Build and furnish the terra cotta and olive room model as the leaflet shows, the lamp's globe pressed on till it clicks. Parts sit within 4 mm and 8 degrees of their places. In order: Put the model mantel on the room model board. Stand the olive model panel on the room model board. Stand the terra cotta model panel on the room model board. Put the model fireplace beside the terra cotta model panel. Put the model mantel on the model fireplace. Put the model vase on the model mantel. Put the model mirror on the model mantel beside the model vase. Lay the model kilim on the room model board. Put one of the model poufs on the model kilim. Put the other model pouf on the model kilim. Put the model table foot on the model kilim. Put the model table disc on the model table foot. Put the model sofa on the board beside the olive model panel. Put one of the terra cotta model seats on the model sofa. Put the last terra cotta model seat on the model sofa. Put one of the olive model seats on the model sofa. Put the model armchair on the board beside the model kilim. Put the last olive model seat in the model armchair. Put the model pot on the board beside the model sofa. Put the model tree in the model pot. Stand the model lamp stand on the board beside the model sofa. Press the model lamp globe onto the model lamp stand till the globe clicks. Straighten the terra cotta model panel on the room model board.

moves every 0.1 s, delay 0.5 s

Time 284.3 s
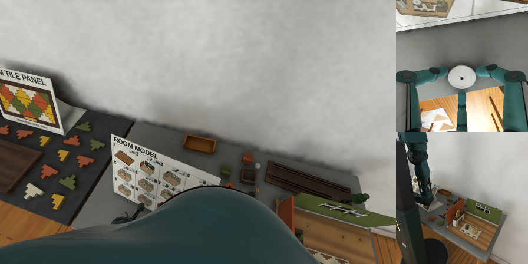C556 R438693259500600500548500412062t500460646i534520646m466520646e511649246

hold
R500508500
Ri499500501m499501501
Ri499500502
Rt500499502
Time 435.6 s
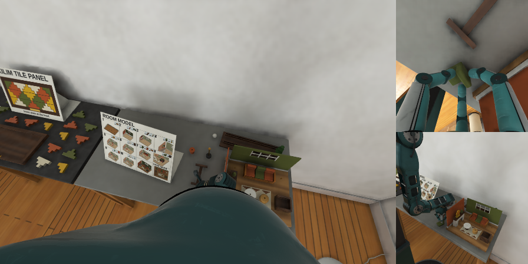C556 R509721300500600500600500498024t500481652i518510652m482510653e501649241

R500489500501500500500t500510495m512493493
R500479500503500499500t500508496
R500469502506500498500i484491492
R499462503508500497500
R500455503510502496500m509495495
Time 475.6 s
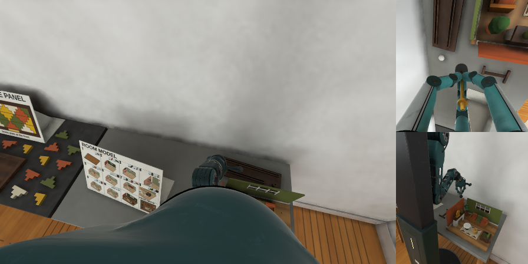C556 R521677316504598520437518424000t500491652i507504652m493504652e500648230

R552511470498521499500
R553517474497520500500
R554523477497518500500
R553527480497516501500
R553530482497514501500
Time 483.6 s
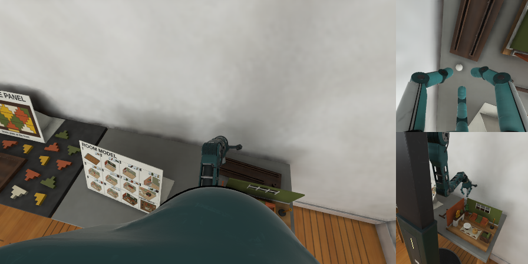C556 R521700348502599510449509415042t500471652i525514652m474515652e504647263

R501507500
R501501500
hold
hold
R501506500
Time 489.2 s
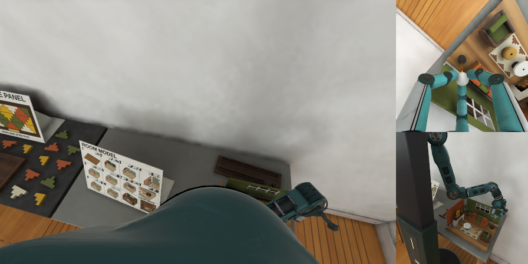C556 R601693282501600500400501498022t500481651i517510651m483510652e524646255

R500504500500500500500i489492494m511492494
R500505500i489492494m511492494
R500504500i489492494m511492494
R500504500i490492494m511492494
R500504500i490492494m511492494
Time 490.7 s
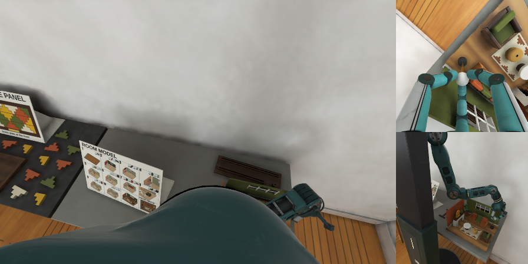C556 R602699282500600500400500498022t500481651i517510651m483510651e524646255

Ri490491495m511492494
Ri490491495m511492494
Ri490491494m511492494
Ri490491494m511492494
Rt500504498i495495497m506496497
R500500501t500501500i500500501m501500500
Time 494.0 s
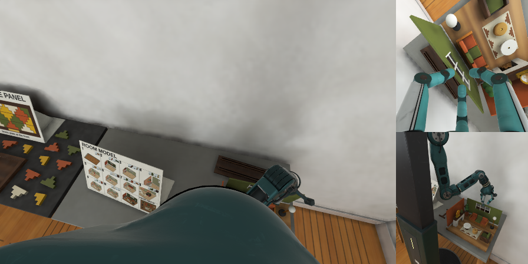C556 R572679299501600503405502470035t500474653i522513653m478513653e510648252

hold
B496500500
B486500500
B471500500
B458500500
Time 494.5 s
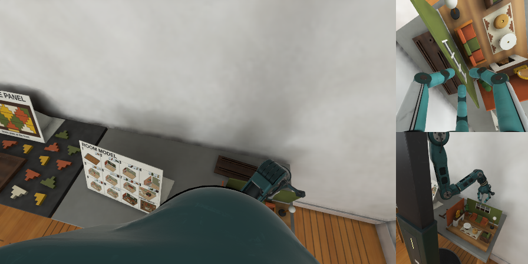C556 R569680301498600501406499466035t500474653i522513653m478513653e510648253

B448500500
B443500501
B443500501
B447500500
B455500500
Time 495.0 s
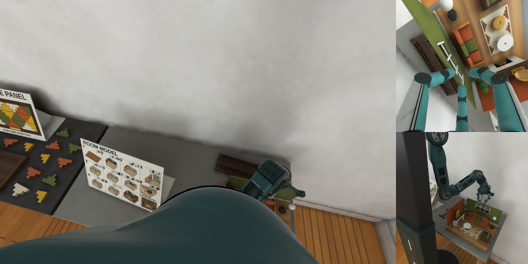C557 R569680300498600501406498466035t500474653i522513653m478513653e509648247

B467500500
B483500500
hold
hold
hold
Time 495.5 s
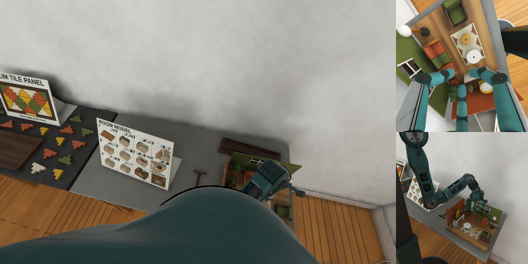C556 R570680302498600502406499466035t500474653i522513653m478513653e510648252

hold
hold
hold
hold
hold
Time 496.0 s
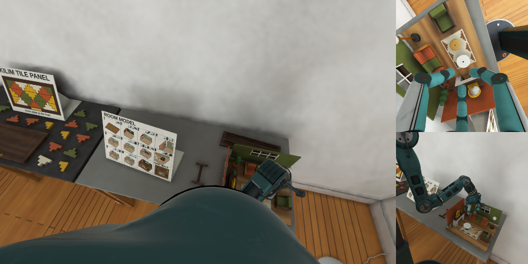C556 R569680301498600501406499466035t500474653i522513653m478513653e510648252

hold
R489498510500497500500t500496500i503502500m497502500
R476494519500494500500
R469491526500490500500t500497500
R465488531501487501500
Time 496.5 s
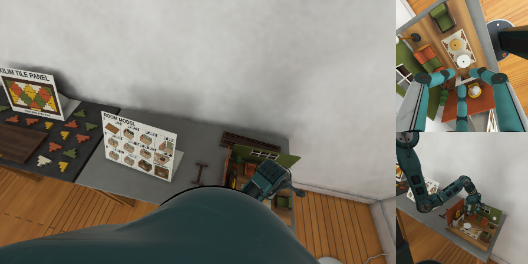C556 R570680301498600502406499466035t500474653i522513653m478513653e510648253

R462486533501485501500
R460484533500483501500
R463482531500484502500
R467483529501486502500
R473494523501489501500
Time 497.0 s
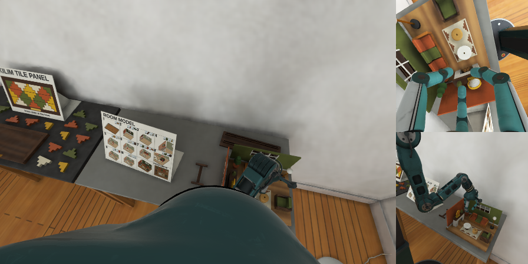C556 R559677310498600501411499455042t500471653i525514653m475515653e509648255

R480507516500492501500
R489518509500495501500
R497523504
R500515500
R501505499
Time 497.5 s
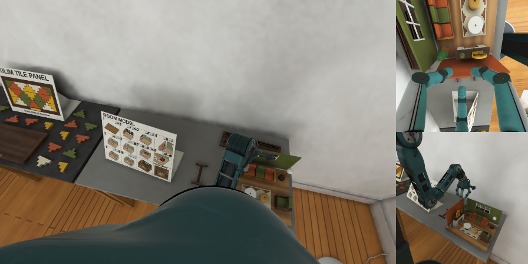C556 R540669327497600501427498432042t500471653i525515653m474515653e509647263

hold
hold
R500509499
R500519499500499500500
R500522499
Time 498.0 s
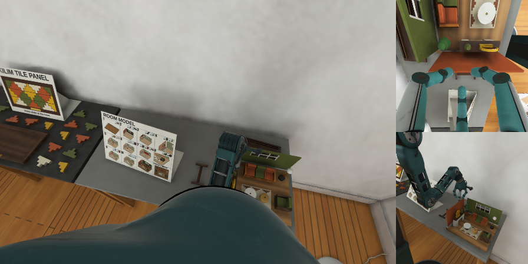C556 R536676330496600501431498428042t500471653i525515653m474515653e508648261

R500520499
R500518499
R500515499
R500508499
hold
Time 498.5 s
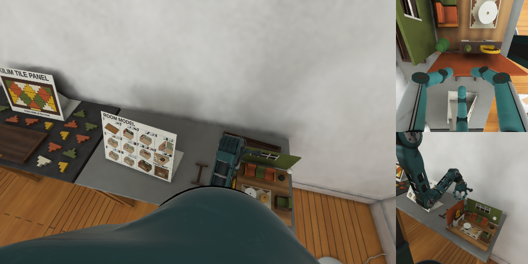C556 R536682330496600501432497427042t500471653i525515653m474515653e507648258

R500500500
hold
Rt500503500i497498500m503498500
R500500501501500501500t500506500i495497500m505497500
hold
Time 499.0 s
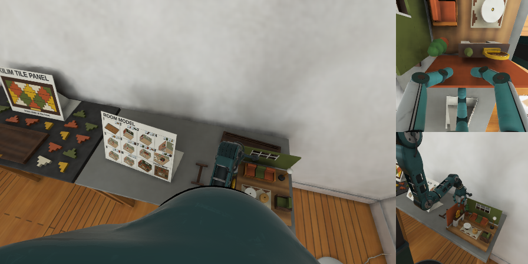C556 R536689330496600501432498427042t500471653i525515653m474515653e506648256

Rt500506500i495497500m505497500
Rt500506500i495497500m505497500
Rt500506500i495497500m505497500
Rt500506500i495497500m505497500
Rt500506500i495497500m505497500
R500499500t500506500i495497500m505497500
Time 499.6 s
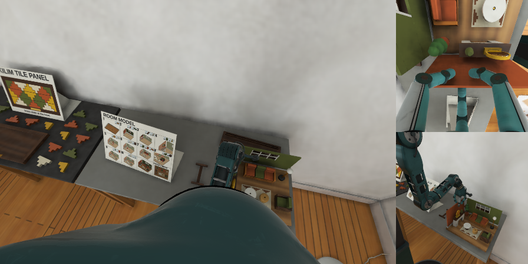C556 R536689330495600502432498427030t500477653i520512653m479512653e506648256

Rt500506499i494497499m506497499
Rt500506499i494497499m506497499
Rt500506500i495497500m501499499
Ri499500500
Ri499499499m503498498
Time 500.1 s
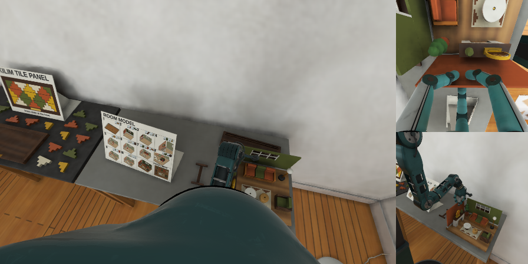C556 R536689330495600502432498427013t500486653i513508653m486508653e506648256

Rt500503497i495497496m509495496
R501500500t500507495i490494494m514492493
R505500499t500509494i487493492m517490491
R509500498
R507500498
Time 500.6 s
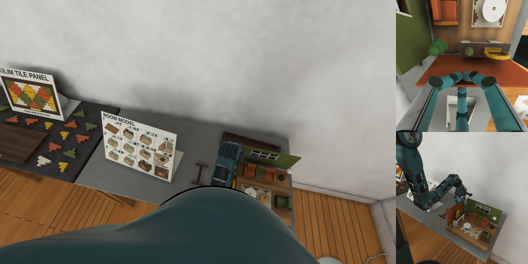C556 R536689330495600502432498427006t500492653i509505653m486508654e506648256

Ri489494494
hold
hold
R500499500t500507496i491495494m514492492
R500498500t500501498i497498497m508496495
Rt500494500i505503500m501499498
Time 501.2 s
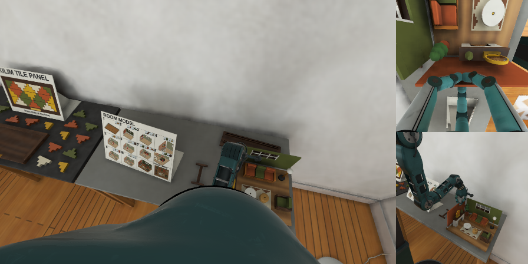C556 R538689329495600502432498427003t500493652i506504651m488507653e507648256

R500498500t500492501i507504501m499501499
Rt500492501i507504501
R500500500i506503502m499501500
Rt500499500i502501501
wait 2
R499500501
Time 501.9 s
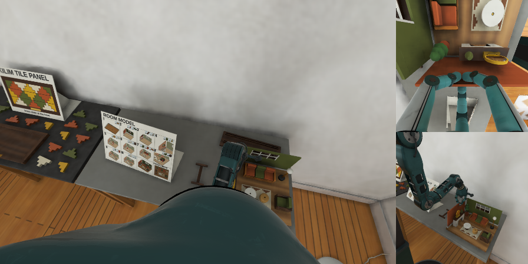C556 R538688329495600502432498427011t500486652i511506652m487508652e507648256

R498499501
R498500501
R498501501
R498500500
hold
hold
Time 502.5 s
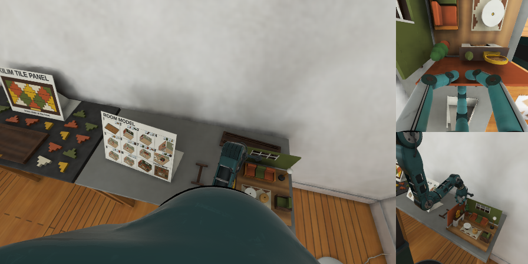C556 R538689330495600502432498427016t500484652i514508653m486508652e507648256

hold
Rt500494500i505503500m495503500
Rt500489500i509505500m490506500
Rt500485500i513508500m487508500
R500498500
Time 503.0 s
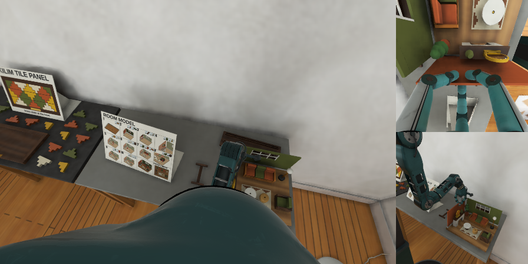C556 R537688330495600502432498427016t500484652i514508653m486508652e506648256

R500489500
R500480500
R499472500
R499465501
R499461502
R498459501
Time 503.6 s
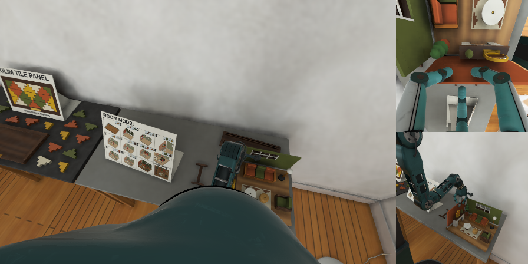C556 R537686330495600502432498427046t500468652i527516653m473516653e507648257

R499460500
R501465500
R501479499
hold
hold
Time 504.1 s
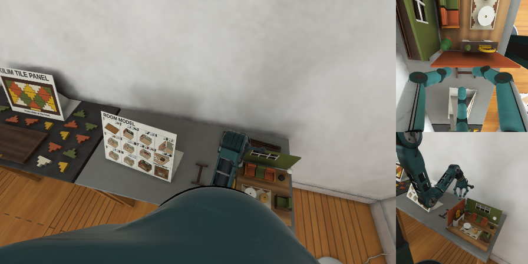C556 R537667330495600502432498427048t500468652i528516653m472516653e509647265

hold
hold
hold
hold
hold
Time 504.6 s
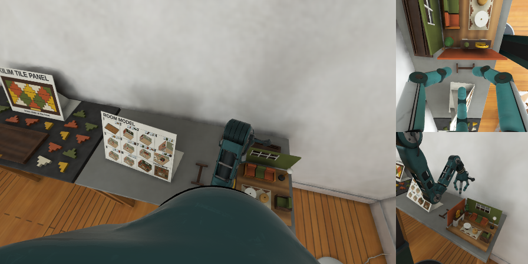C556 R537658330495600502432498427048t500468652i528516653m472516653e511645270

hold
hold
hold
hold
hold
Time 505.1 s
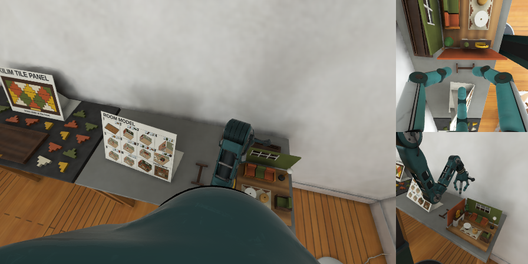C556 R537658330495600502432498427048t500468652i528516653m472516653e511645270

hold
hold
hold
hold
hold
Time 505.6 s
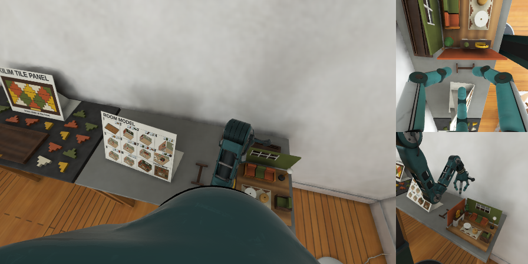C556 R537658330495600502432498427048t500468652i528516653m472516653e511645270

done
